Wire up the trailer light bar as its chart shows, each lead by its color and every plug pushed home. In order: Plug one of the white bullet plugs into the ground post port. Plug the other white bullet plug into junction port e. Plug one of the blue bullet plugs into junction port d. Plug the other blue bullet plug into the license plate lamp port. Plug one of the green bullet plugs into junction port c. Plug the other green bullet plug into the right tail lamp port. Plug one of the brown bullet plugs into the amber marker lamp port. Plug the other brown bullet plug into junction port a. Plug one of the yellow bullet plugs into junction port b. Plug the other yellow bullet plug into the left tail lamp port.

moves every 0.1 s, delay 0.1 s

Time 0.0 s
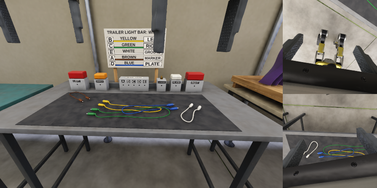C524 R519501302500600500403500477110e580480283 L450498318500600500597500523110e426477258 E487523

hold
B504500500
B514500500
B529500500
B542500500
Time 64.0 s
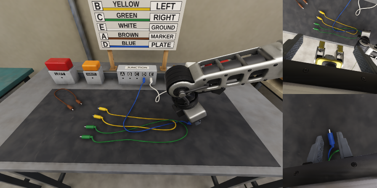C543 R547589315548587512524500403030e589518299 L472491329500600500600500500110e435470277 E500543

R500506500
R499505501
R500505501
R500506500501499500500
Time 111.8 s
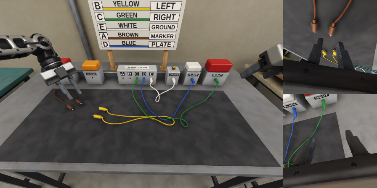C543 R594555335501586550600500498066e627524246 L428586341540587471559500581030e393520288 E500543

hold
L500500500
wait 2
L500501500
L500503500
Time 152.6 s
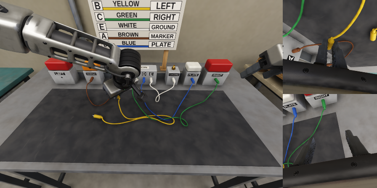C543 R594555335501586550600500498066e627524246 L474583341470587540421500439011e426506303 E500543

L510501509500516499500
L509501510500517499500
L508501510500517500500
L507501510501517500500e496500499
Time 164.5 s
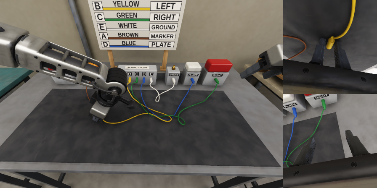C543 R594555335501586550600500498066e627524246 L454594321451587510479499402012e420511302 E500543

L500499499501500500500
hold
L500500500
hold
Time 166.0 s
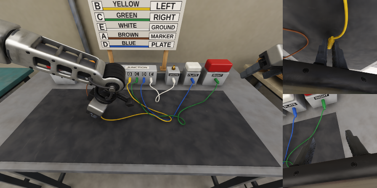C543 R594555335501586550600500498066e627524246 L453590322451587511477500403012e418508301 E500543

L498495502500502500500e497497498
L496497502500502500500
L496497502500502500500
L496497502500502500500
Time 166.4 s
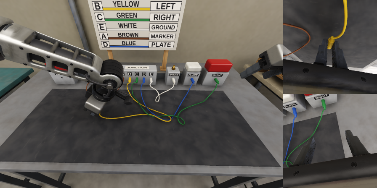C543 R594555335501586550600500498066e627524246 L452588322452587513474500403012e416507300 E500543

L496497502500503500500
L495497502
L495496502500502500500
L496496502500503500500
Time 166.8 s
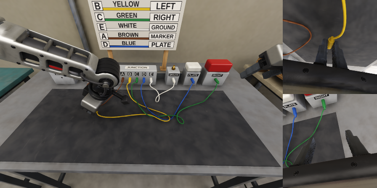C543 R594555335501586550600500498066e627524246 L450587323452587514471500404012e414506298 E500543

L496497502500503500500
L495498503500502500500
L494499503500502500500
L494499503500503500500
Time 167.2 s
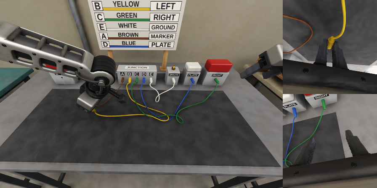C543 R594555335501586550600500498066e627524246 L448586325453587516467500406012e412505297 E500543

L495499502500503500500
L495499502500502500500
L495499502500503501500
L494499503500503500500
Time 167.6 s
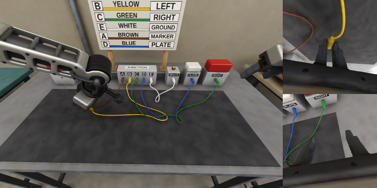C543 R594555335501586550600500498066e627524246 L445585326454587518463500407012e409505296 E500543

L494498503500502500500
L495499502500503500500
L495499502500503500500
L495499502500503500500
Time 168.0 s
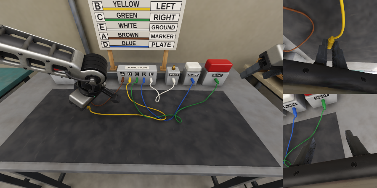C543 R594555335501586550600500498066e627524246 L443585327454587520459499409012e407505294 E500543

L495499502500502500500
L495500502500502500500
L495499502500503500500
L495499502500503500500
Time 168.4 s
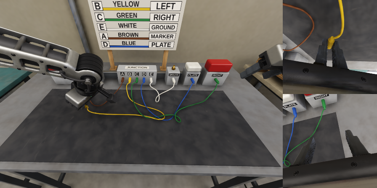C543 R594555335501586550600500498066e627524246 L441584327455587522456499410012e404505293 E500543

L495499502500503500500
L495499502500503500500
L494500502
L494500503500502500500
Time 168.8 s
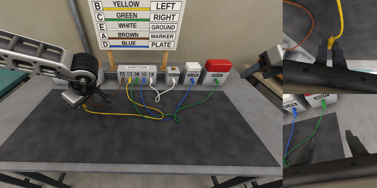C543 R594555335501586550600500498066e627524246 L439584328456587524452499412012e402505291 E500543

L495499503500503500500
L495499502501503500500
L495499501500503500500e492505496
L495500502500503500500e492505496
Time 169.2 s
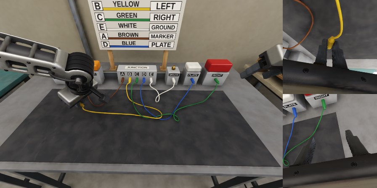C543 R594555335501586550600500498066e627524246 L436584329457587526448500414012e399506289 E500543

L495500502500502500500e492505496
L495499502500502500500
L495499502500503500500
L495500502500503500500
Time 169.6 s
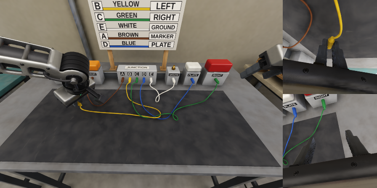C543 R594555335501586550600500498066e627524246 L434583330458587527445500416012e396507287 E500543

L495500502500503500500
L494499503500503500500
L494499503500503501500
L495500502500502500500
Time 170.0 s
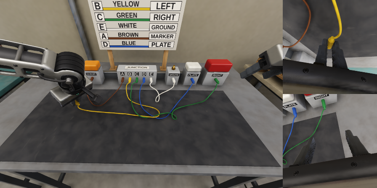C543 R594555335501586550600500498066e627524246 L432583331460587529441500419012e394507286 E500543

L495500502500502500500
L494499502500503500500e493506495
L495499502500503500500e492507495
L495500502500503500500e493505495
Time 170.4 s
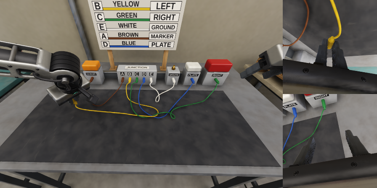C543 R594555335501586550600500498066e627524246 L429583332461587530438499422012e391509283 E500543

L495500503500503500500e493504495
L495500503500503500500
L495499502501503500500
L495499502500503500500
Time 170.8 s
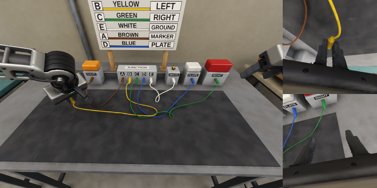C543 R594555335501586550600500498066e627524246 L427583333462587532434500424012e389511281 E500543

L494500502500503500500
L494500502500502500500
L495499502500502500500
L495499503500503500500
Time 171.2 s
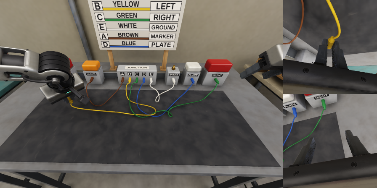C543 R594555335501586550600500498066e627524246 L425583334464587534432500427012e387511279 E500543

L495500503500503500500
L495500502500503500500
L495500502500503500500
L495500502500503500500
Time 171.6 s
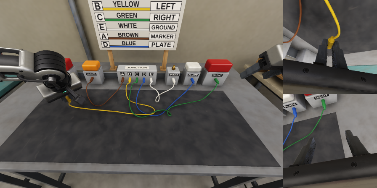C543 R594555335501586550600500498066e627524246 L423583335465587535428500430012e385512277 E500543

L495500503500503500500
L496500503500503500500
L495499502500503500500e495506495
L495499502500503500500e494507494
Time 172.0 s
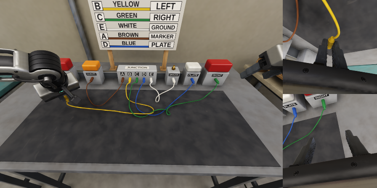C543 R594555335501586550600500498066e627524246 L421583336467587537425500434012e383514275 E500543

L495500502500503500500e496505495
L495500503501503500500e496505495
L495500503501503500500
L495500503500503500500
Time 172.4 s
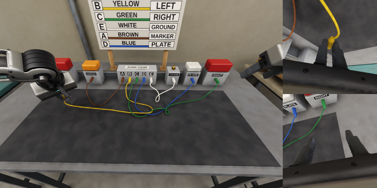C543 R594555335501586550600500498066e627524246 L418582337469587539422500437012e381515272 E500543

L496500503500503500500
L496500503500503500500
L495500503500503500500
L495499503500503500500
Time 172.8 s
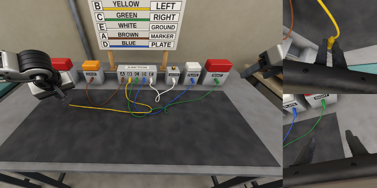C543 R594555335501586550600500498066e627524246 L416583339471587540419500441012e380516271 E500543

L495499503500503500500
L495500503500503500500
L495500503500503500500
L496500503500504500500
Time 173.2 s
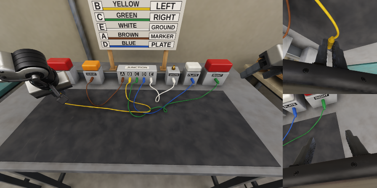C543 R594555335501586550600500498066e627524246 L414582340473587541417500445012e378517269 E500543

L496500503500504501500
L496500503500503501500
L496500503500503500500
L495500503500503499500
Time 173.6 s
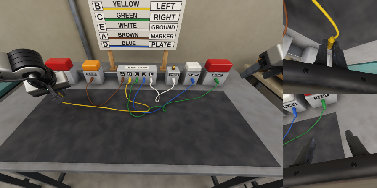C543 R594555335501586550600500498066e627524246 L413582341474587543414499449012e377517268 E500543

L495500503500503500500
L496500503500504500500
L496500503500504500500
L495500503500504500500
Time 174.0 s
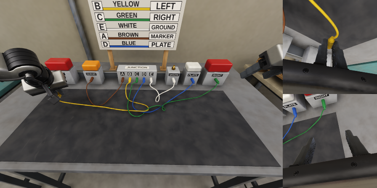C543 R594555335501586550600500498066e627524246 L411582343477587544411500454012e376518266 E500543

L495501503500504500500
L496501503501504500500
L496501503500504500500
L495500503500504500500
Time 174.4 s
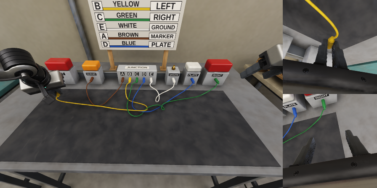C543 R594555335501586550600500498066e627524246 L409583344480587546409500459012e375519264 E500543

L495500503500503500500
L496500503500503500500
L496501503500504500500
L496501503500504500500
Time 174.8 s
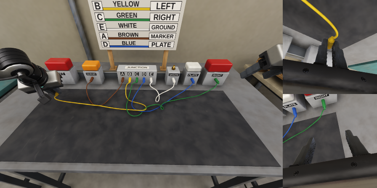C543 R594555335501586550600500498066e627524246 L407583346482587546407500464012e375520263 E500543

L496500503500504500500
L496500503500504500500
L495500503500504500500
L496500503500504500500
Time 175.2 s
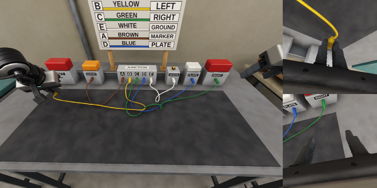C543 R594555335501586550600500498066e627524246 L405583347485587547405500470012e374521261 E500543

L496500503500504500500
L496500503500504500500
L495500503500504500500
L496501504500504500500
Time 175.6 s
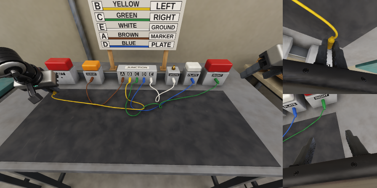C543 R594555335501586550600500498066e627524246 L403583348488587548403500476012e374521260 E500543

L496501504500504500500
L496500504500504500500
L496500503500504500500
L496500503500504500500
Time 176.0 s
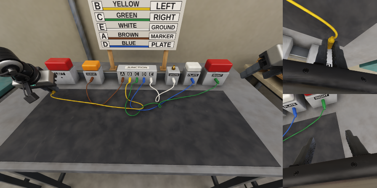C543 R594555335501586550600500498066e627524246 L401583350491587549402500482012e374522260 E500543

L496501503500504500500
L496501504500504500500
L495500504500503500500
L496500504500503500500
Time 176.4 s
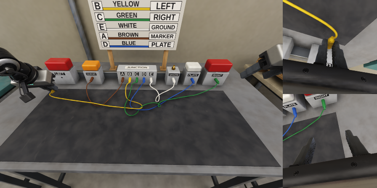C543 R594555335501586550600500498066e627524246 L399584351494587549401500488012e373522260 E500543

L497500504501503500500
L497500505501503500500
L497501505500503500500
L497501505500503500500
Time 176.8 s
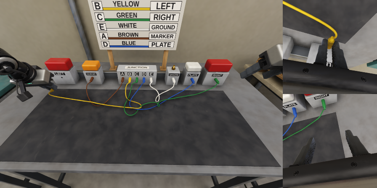C543 R594555335501586550600500498066e627524246 L398584353497587550400500493012e374522260 E500543

L497500505500503500500
L498500504500503500500
L498501504500503500500
L497501505500503500500
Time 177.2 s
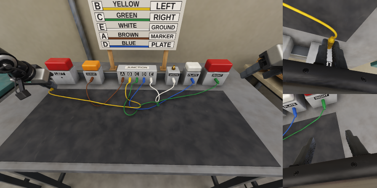C543 R594555335501586550600500498066e627524246 L397584355499587550400500497012e374522261 E500543

L498501506500502500500
L500500506
L500500506500501500500
L499501506
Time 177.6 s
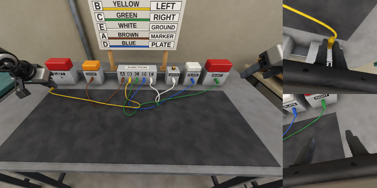C543 R594555335501586550600500498066e627524246 L396584358500587550400500500012e375522263 E500543

L499501505
L499501505500501501500
L500501506
L500501506500501500500e503496505
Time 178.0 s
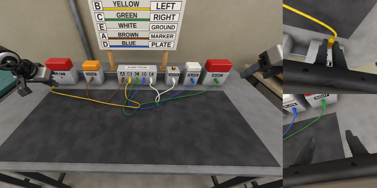C543 R594555335501586550600500498066e627524246 L396585360500587550400500501012e376522266 E500543

L500500506
L499499506
L499501505
L500501505
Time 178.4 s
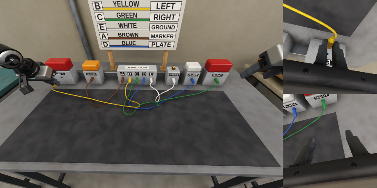C543 R594555335501586550600500498066e627524246 L396585363501587550400500502012e377521268 E500543

L500501505
L500500506
L500500506
L500500506
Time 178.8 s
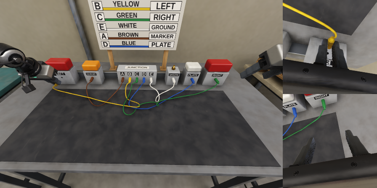C543 R594555335501586550600500498066e627524246 L396585365501587549400500502012e378521270 E500543

L500500505
hold
hold
L500500500
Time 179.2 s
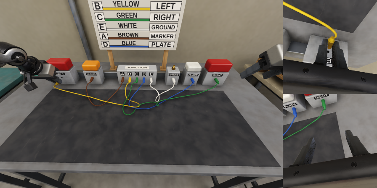C543 R594555335501586550600500498066e627524246 L396585367501587550400500502012e379521271 E500543

L500500501
L499500503
L499500505
L499500505
L499499505
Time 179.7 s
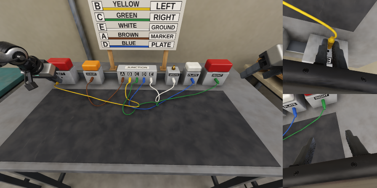C543 R594555335501586550600500498066e627524246 L395585369501587549400500502012e380521273 E500543

L499499505501500500500
L499500504
L499500503
L499500502
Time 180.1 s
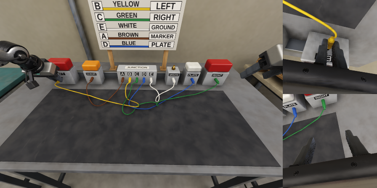C543 R594555335501586550600500498066e627524246 L395585370501586550400500502012e381521274 E500543

L500500502
L500500502
L500500502
L500500503
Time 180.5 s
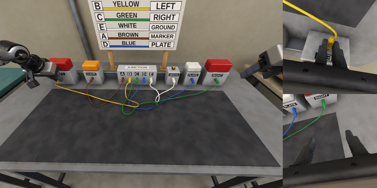C543 R594555335501586550600500498066e627524246 L395585371501587550400500502012e381521275 E500543

L500500503
L500501503
L500501504
L499500504
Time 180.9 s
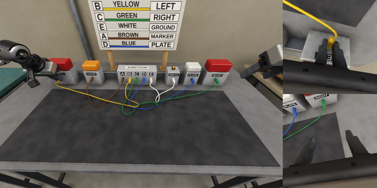C543 R594555335501586551600500498066e627524246 L395585372501587550400500502012e381521276 E500543

L499501504
L499501505
L499501505
L499501505
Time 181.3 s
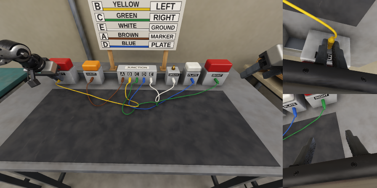C543 R594555335501586551600500498066e627524246 L395585372501587549400500502012e382521276 E500543

L499501506
L499501507
hold
L499501506
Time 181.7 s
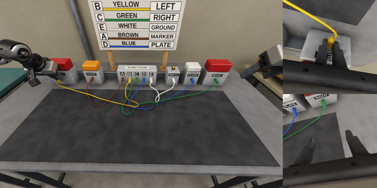C543 R594555335501586551600500498066e627524246 L395585373501587549400500502012e382521277 E500543

L499501506
L499501506
L499501507
L500501508
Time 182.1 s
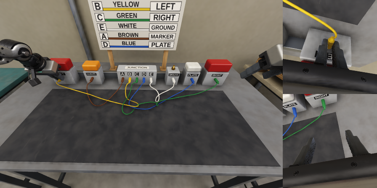C543 R594555335501586551600500498066e627524246 L395585374501587549400500502012e383521278 E500543

hold
L500500509
hold
hold
L500500506
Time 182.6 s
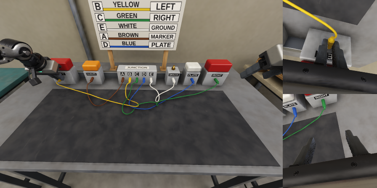C543 R594555335501586551600500498066e627524247 L395585374501588548400500502012e383521278 E500543

L500500504
L500500502
L500500500
L500500499
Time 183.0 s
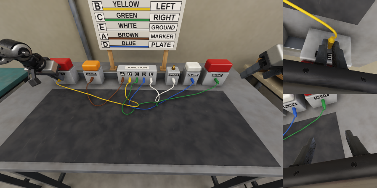C543 R594555335501586550600500498066e627524246 L395585373501587550400500502012e382521276 E500543

L500500498
hold
hold
hold
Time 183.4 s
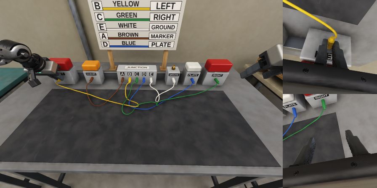C543 R594555335501586550600500498066e627524246 L395585373501586551400500502012e382521276 E500543

hold
hold
L500500500500500500500
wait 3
L499500498500500500514
L499500497499500501512
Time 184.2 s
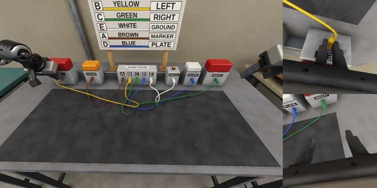C543 R594555335501586550600500498066e627524246 L395585373501586551400500502017e382521276 E500543

L499500497
L500500499
hold
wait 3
L500495498
